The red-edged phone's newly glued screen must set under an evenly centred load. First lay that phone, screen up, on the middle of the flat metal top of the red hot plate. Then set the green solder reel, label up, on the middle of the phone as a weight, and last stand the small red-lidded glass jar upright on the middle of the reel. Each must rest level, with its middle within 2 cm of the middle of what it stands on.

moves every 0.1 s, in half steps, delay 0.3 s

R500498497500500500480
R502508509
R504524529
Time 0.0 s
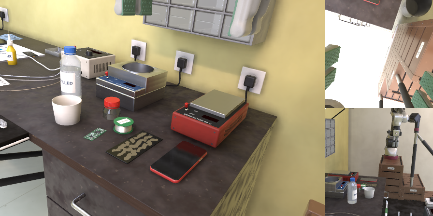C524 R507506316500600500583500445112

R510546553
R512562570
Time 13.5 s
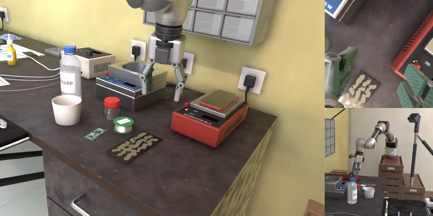C524 R502558410502598519598502481074

R447560480507484499500
R468560489506490500500
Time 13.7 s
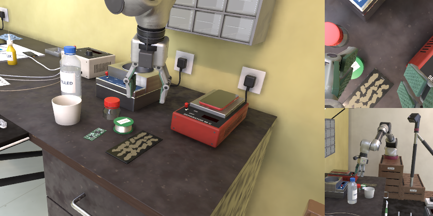C524 R493560407501597524600501490074

R483550494506494500500
R497528497503496500500
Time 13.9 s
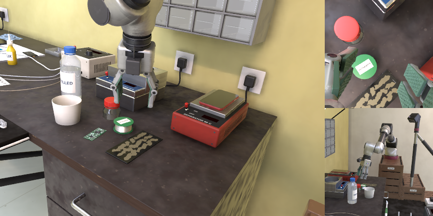C524 R487566405500596527600500497074

hold
hold
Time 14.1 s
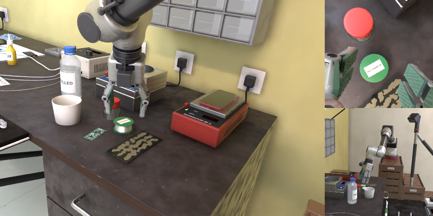C524 R483572404500596529600500501074

hold
hold
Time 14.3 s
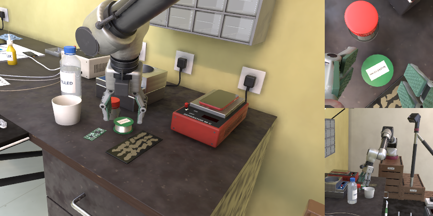C524 R483575404500596530600500502074

hold
hold
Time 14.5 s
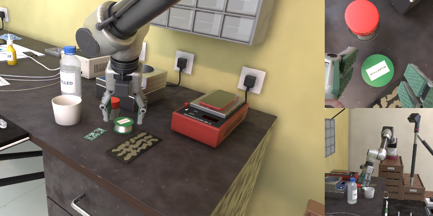C524 R483575404500596530600500502074

hold
R501506499
R501516499
R500522497
R500518497
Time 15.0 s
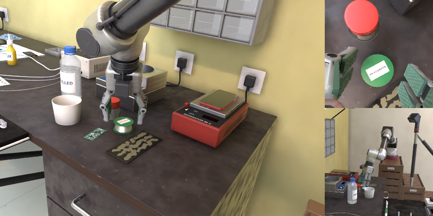C524 R483575404500596530600500502074

R500510497
hold
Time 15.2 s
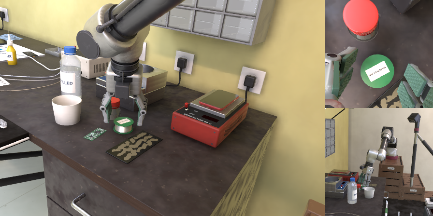C524 R483576404500596529600500502074

hold
R500496497
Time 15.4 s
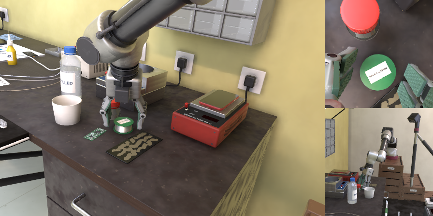C524 R483579404500596529600500502074

hold
hold
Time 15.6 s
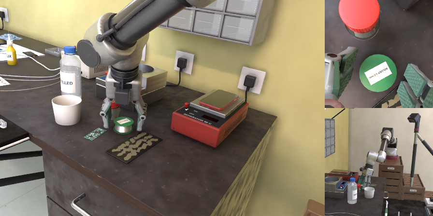C524 R483580404500596529600500502074

hold
R500496497
hold
hold
R500496497500500500464
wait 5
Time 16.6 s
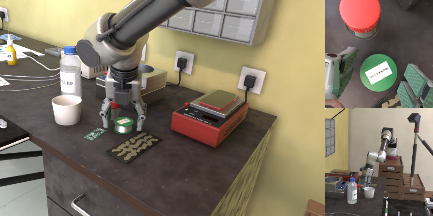C524 R483580404500596529600500502074

hold
hold
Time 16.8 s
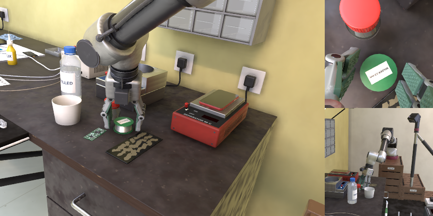C524 R483579404500596529600500502052

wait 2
R501472499
R506446500
R513428502
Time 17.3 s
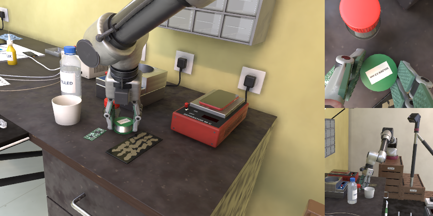C524 R483579404500596529600500502052

R520438504
R514458504
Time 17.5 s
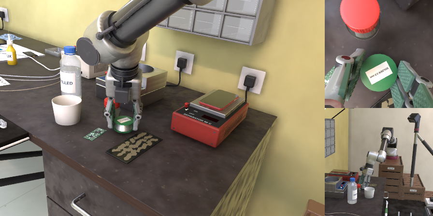C524 R483575404499596530600500502052

hold
R500494497500500500500
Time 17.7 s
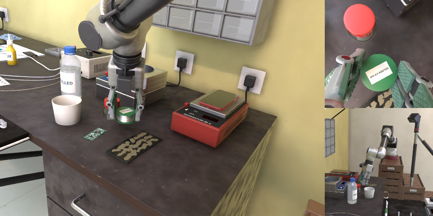C524 R485569405499596529600500502052

hold
hold
